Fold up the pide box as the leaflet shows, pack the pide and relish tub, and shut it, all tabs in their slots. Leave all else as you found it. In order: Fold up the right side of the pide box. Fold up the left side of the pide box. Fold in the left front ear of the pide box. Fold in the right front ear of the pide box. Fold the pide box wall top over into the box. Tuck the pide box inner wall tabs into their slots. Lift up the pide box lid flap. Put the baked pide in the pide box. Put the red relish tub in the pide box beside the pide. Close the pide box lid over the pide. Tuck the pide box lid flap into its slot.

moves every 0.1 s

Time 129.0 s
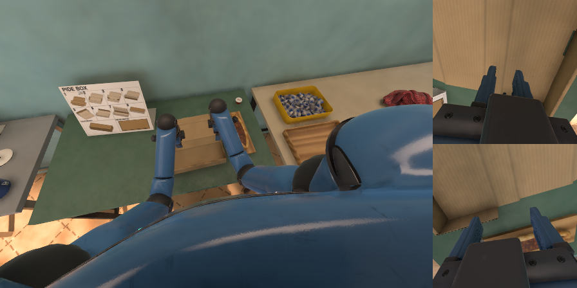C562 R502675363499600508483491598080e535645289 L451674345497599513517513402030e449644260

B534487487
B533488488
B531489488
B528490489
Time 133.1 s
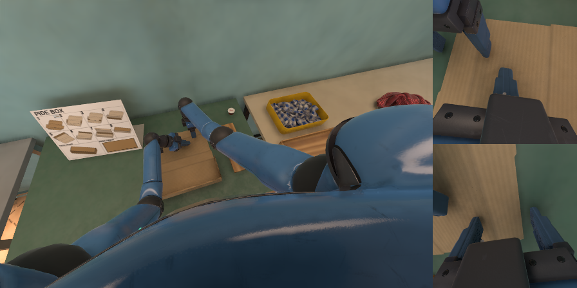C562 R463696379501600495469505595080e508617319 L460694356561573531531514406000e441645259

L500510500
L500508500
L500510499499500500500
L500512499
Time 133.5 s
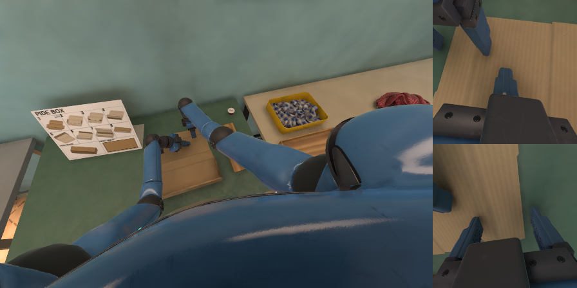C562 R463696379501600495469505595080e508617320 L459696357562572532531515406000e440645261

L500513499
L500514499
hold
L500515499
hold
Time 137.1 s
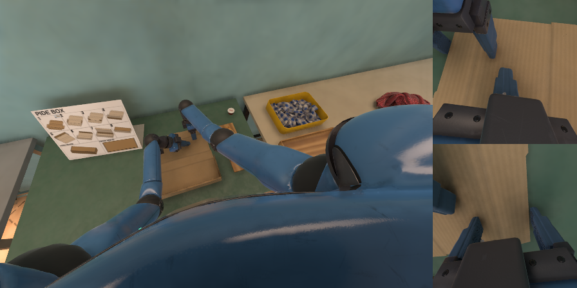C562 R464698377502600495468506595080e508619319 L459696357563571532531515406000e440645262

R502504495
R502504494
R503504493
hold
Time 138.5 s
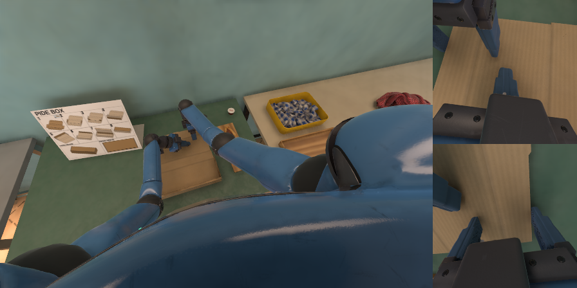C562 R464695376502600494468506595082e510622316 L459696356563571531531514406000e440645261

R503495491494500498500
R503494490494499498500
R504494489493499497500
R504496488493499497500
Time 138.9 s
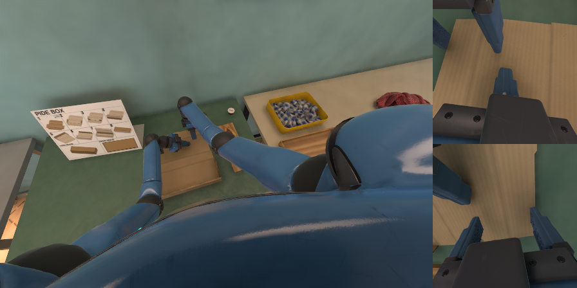C562 R465692373504599488468512594080e510622317 L459696357563571531531514406000e440645262

R501494495495500499500
R501495497496500499500
R501497500
L500515500
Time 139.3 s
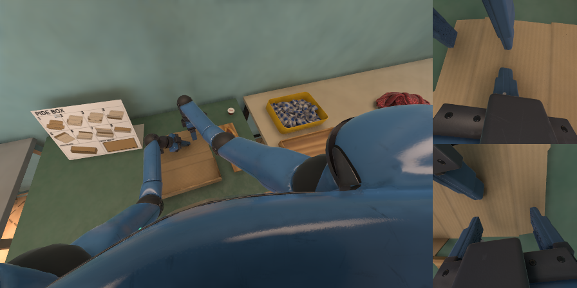C562 R466689371506599484468517593080e510622317 L459696357563571532531514406000e440645262

R499502502
R499502503499500500500
hold
hold
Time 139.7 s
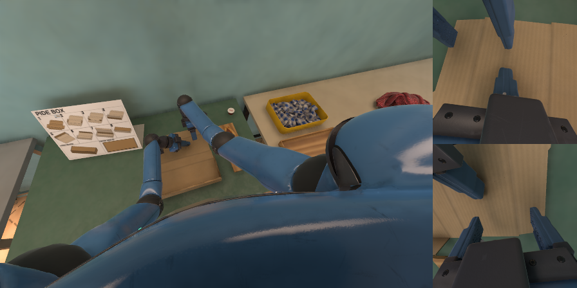C562 R466689371506598483468518593080e509621318 L459696357563571532531514406000e440645262

hold
hold
R495506512501500500500
R492510521
R493512522501500500500
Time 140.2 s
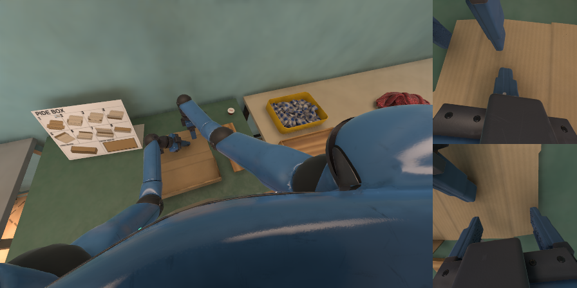C562 R464691375506599484468517593080e507615322 L459696357563571532531515406000e439645262

R494514517502500501500
R496512511502500501500
R499509505e490467515
hold
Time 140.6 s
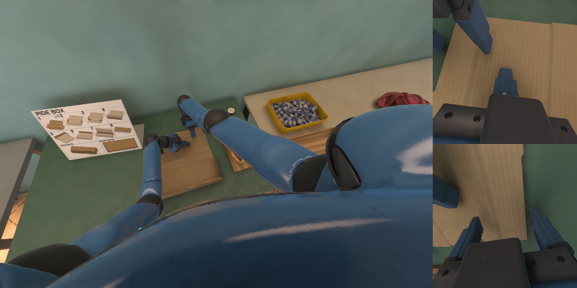C562 R463695379505599487468514594080e502600330 L459696357563571532531514406000e440645262

hold
hold
hold
L500515500
Re497489504
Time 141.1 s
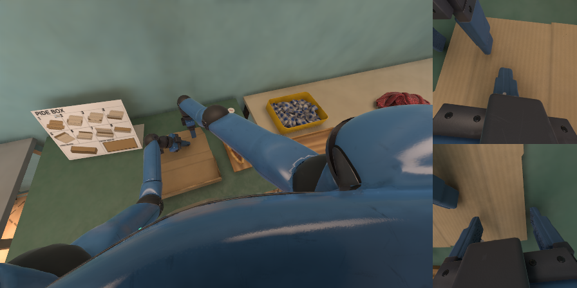C562 R463695379505599487468514594080e501599330 L459696357563571532531514406000e440645262

hold
R499502503e497492504 Le501505499
R499503503
hold
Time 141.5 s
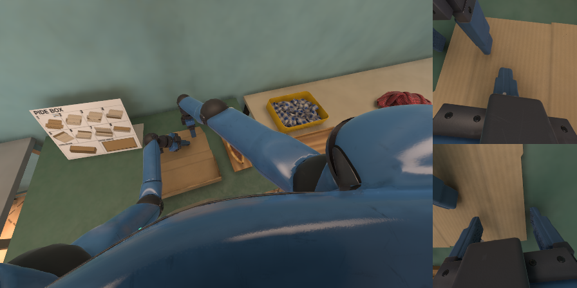C562 R463694379505599487468514594080e500595332 L459694357563571532531514406000e440645262

hold
hold
Re499497501
R498502503
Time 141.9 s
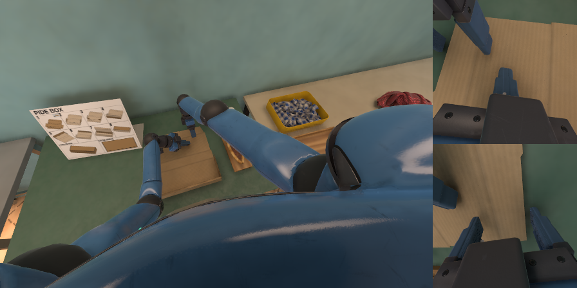C562 R463694379505599487468514594080e500594332 L459694357563571532531514406000e440645262

R497501505
R497500505500500500500
R497499505e503511496
R497498505e505518493
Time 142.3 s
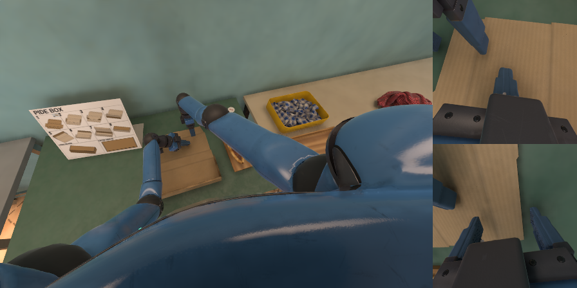C562 R462692380504599487468514594080e501599330 L459694357563571532531514406000e440645262

R499498503500500500500e507523490
R500497502501500500500
R501496501
R501496500
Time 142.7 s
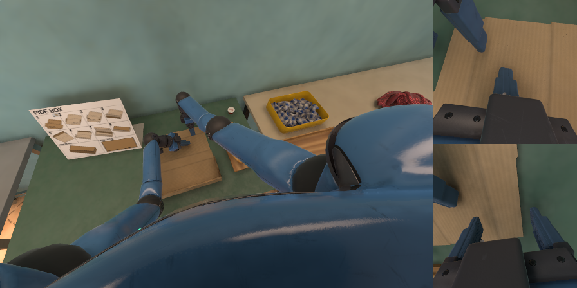C562 R462690380504599488468512594080e504609325 L459694357563571532531514406000e440645262

R501497500
R501499499500501500500
R500500500
hold
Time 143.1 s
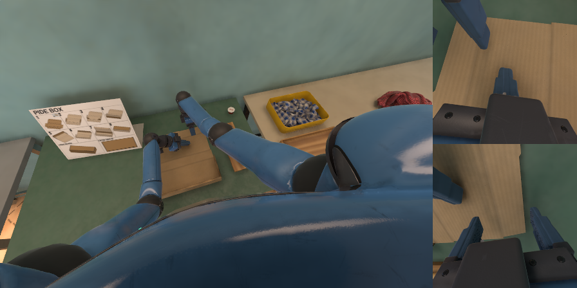C562 R463688379504599489469512594080e506614323 L459694357563571532531515406000e440645262

hold
hold
R499505503
R499510503e500508500 Le501508499
R499513502e501515499 Le501514498
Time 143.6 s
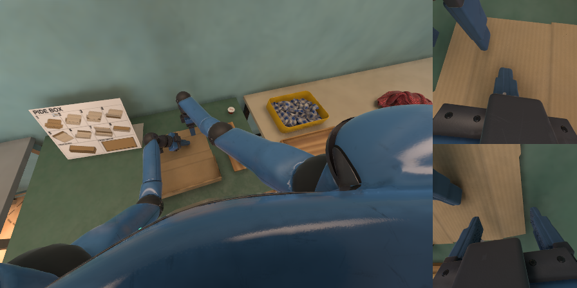C562 R463688379504599489469512594080e506614323 L459692357563571532531515406000e440645261

R499513502e501515499 Le501514499
R499510503
Re500504500 Le501505499
R499503502
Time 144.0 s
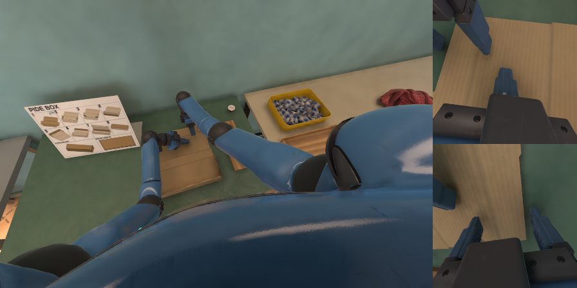C562 R463688379504599489469512594080e506614323 L459688357563571532531515406000e440645261

hold
hold
hold
R499505503499499500500
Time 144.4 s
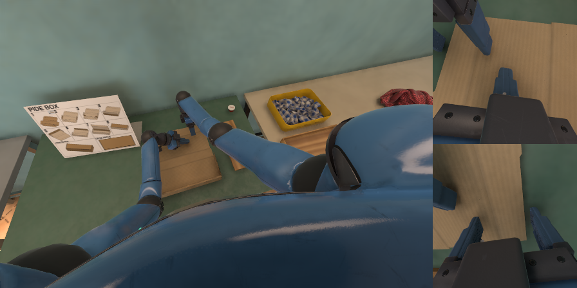C562 R463688379504599489469512594080e506614323 L459688357563571532531515406000e440645261

R499507503498499500500
R499507502
R500506501
R500505499
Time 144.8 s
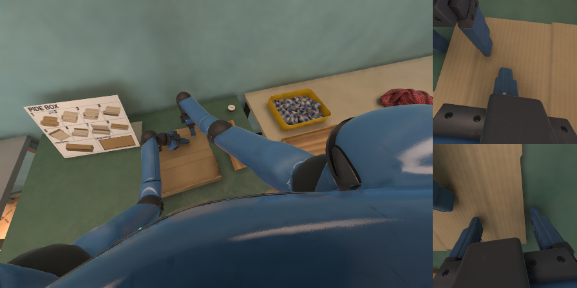C562 R463690379504599488468513594080e506612324 L459688357563571532531515406000e440645261

R501505498499500499500
R502505496
R502505494
hold
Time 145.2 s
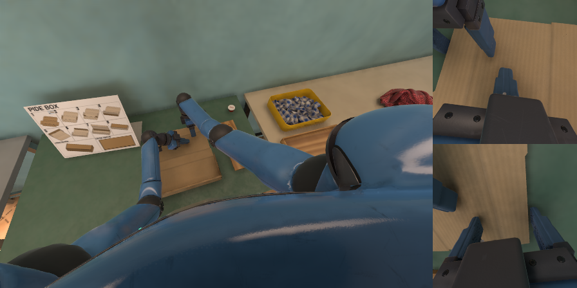C562 R463690377504599489468512594080e507615322 L459688357563571532531515406000e440645261

hold
hold
R501506496
R502506493497500499500
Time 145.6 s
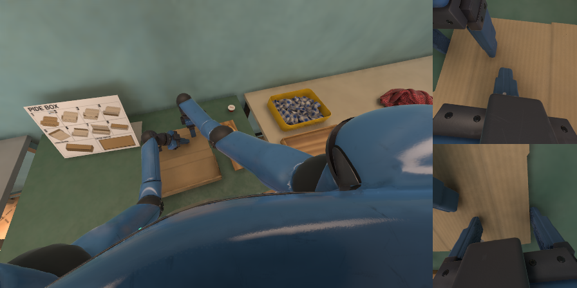C562 R464690377504599489468512594080e507616321 L459688357563571532531515406000e440645261

R502507491
R503507491496500499500
R503505491494500498500
R503501491492499497500
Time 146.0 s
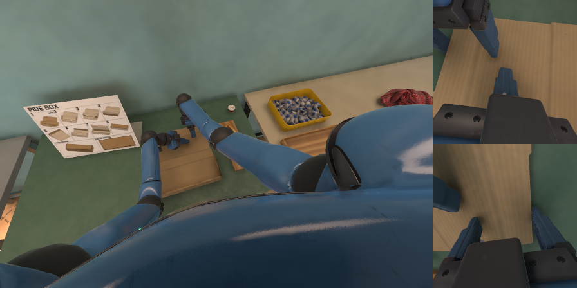C562 R464689376504599487469514594083e508618320 L459688356563571531531514406000e440645260

R503499492492499497500
R503498491492499497500
R503496491492499497500
R503496491492500497500 L500514500
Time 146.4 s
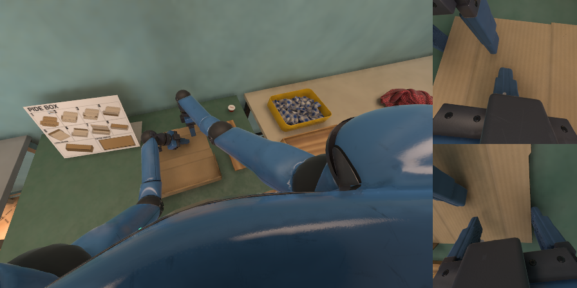C562 R464686375506598481469520593082e506613323 L459688356563571531531514406000e440645261

R503497490492500497500
R503497490492499498500
hold
hold
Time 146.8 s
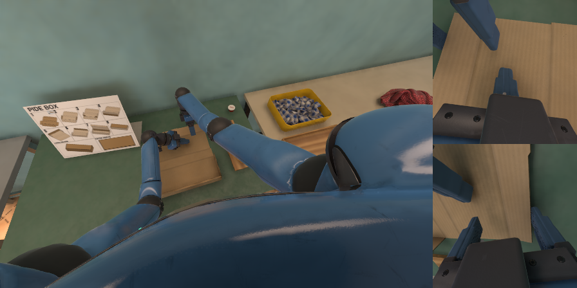C562 R464684375507597477469524592082e505610325 L459688356563571531531514406000e440645260

R502504492496499498500
hold
hold
R503501490
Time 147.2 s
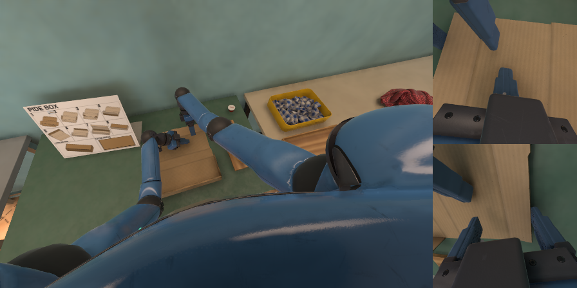C562 R464684375507597477469524592082e505610325 L459688356563571531531514406000e440645260

R504498487
R505497486
R505497486
R505498486
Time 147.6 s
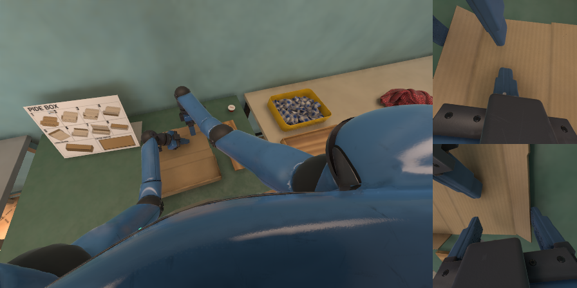C562 R465680372507597477469524592081e507616322 L459688357563571531531514406000e440645261

R505500487497499499500
R504500489
R504500489499500499500
R504501488501500500500
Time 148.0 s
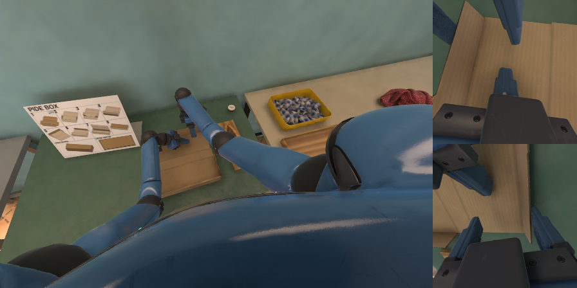C562 R467678368507597479469522592080e510621317 L459688357563571531531514406000e440645261

R505503488502500500500
R505504488503499500500
R505505489503499501500
L500515500
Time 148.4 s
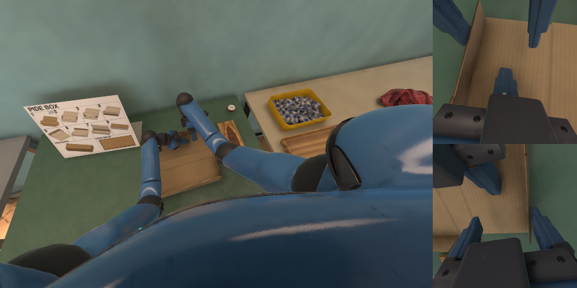C562 R468678363504599486468515594080e514630310 L459688357563571532531514406000e440645261

R502504498499500499500
hold
hold
R502506496500500500500
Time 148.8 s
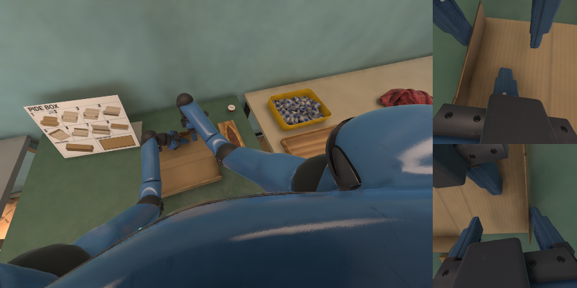C562 R468678363504599486468515594080e514630309 L459688357563571532531514406000e440645261

R503508493502500500500
R503509491502500500500
R504509491501500500500
R504510492501500500500
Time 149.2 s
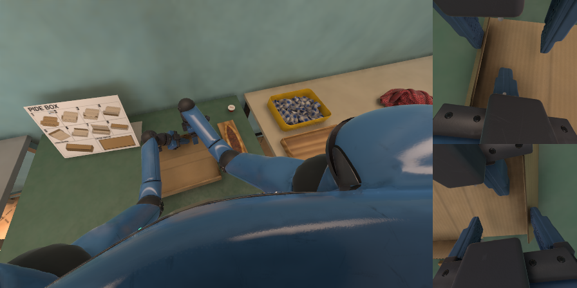C562 R469680359502600491468509594080e517635304 L459688357563571532531515406000e440645261

R504511494501500500500
R503512494
R503512495500500499500
R502509497
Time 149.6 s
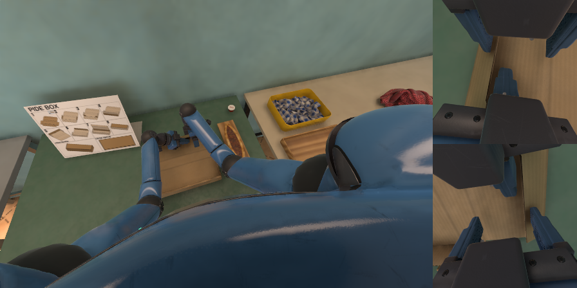C562 R470683357502600494468506594080e519638300 L459688357563571532531515406000e440645261

hold
hold
hold
R500499504
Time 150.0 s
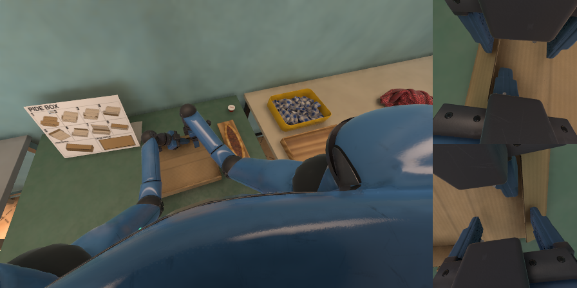C562 R471683357502600494468506594080e520638300 L459688357563571532531515406000e440645261

R499495508
R497495510500501500500
R496496511501501500500
R496497512501500500500
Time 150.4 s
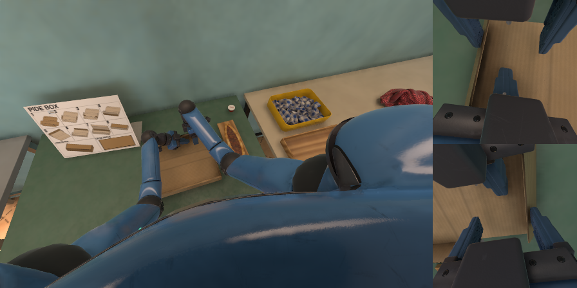C562 R469680360501600496468504595080e518636302 L459688357563571532531515406000e440645261

R496498511501499500500
R498499507
R499500504500500500500
hold
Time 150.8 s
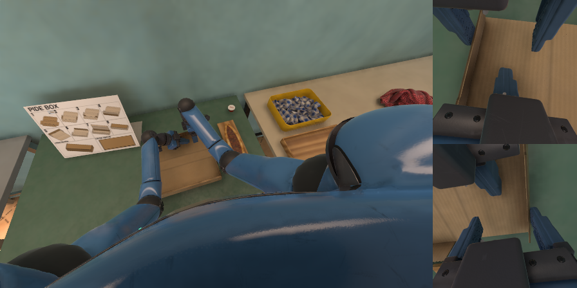C562 R469679362501600497468503595080e517635303 L459688357563571532531514406000e440645261

hold
R498503505499500502492 L499503496498499503500
R497504508499500505500 L497493490497499504500
R498503508499501506500 L495489484498499506500
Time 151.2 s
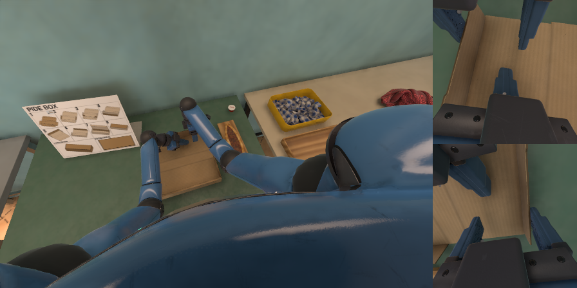C562 R468680363496600496468503595072e519635302 L459686352560574530531513406000e441646257

R498502506500501506500 L493491477500499509500
R498502505500500507500 L494494473500499510500
R498502506499500507491 L494494473500499510500
R498502508499500506500 L494496474500499510500
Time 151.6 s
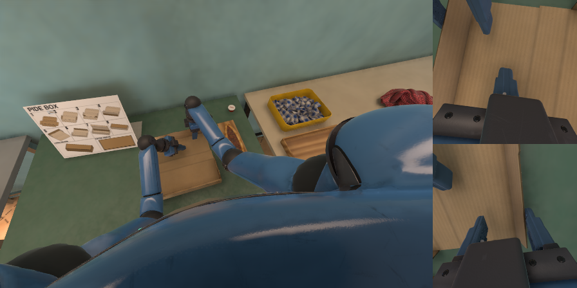C562 R467681367486599495468501595063e520635305 L455683342547583532531518407000e443649248

R498503508498500507490 L494498474499498510500
R498503507498500507500 L494500469500498511500
R499502506498500507491 L495501464500498512500
R500502505498500507500 L496500462500497512500
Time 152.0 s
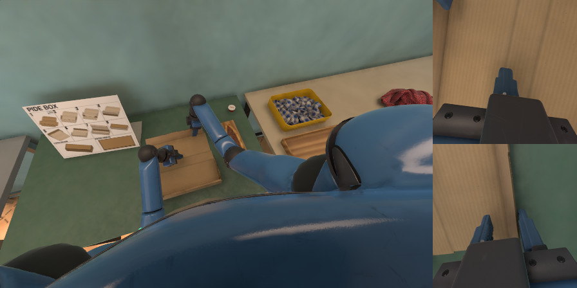C562 R467682370476597491468501595044e522634306 L453683327530589533531523408000e447651233

R500503505498500507491 L496500463501497513500
R499503505498500507500 L495501463501497513500
R499501504498500506491 L494502464500497511500
R500501504499500505500 L497506470500498508500
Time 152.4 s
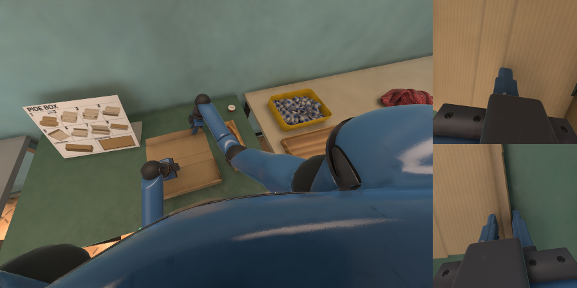C562 R466683372467594488468501595026e524634308 L451683310512593535530530409000e448650215

R500501503499500505490 L500509477501499506500
R500501503498500505500 L501509479501499505500
R500501503499501504500 L501508480501499505500
R500501502499501503500 L501505488
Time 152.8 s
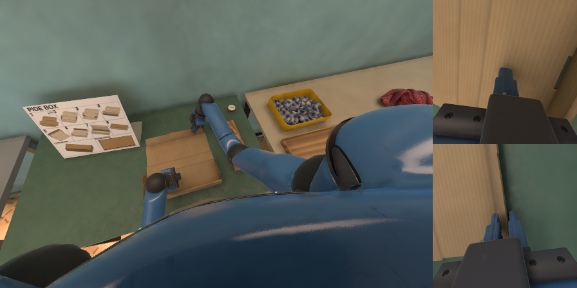C562 R466684373460591487469500595016e526634309 L451687302504593536529534410000e447647202

hold
R499500500500500500500
L500500500
R500500500500500500493
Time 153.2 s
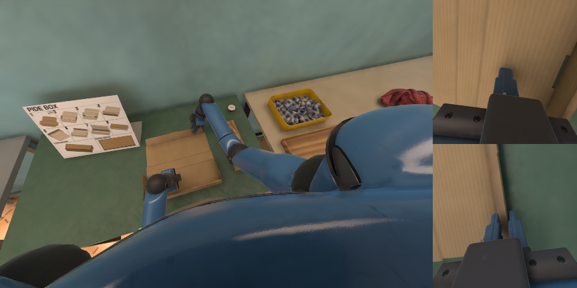C562 R466684373460591486469501595016e526634309 L451687301504593536529534410000e447647201

hold
hold
hold
R500503500501500500495
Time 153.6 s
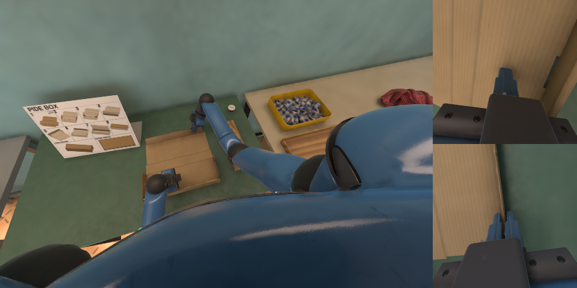C562 R466683373460591486469501595007e526634310 L451687302504593536529534410000e447647202

hold
R500503500500500500500
hold
hold
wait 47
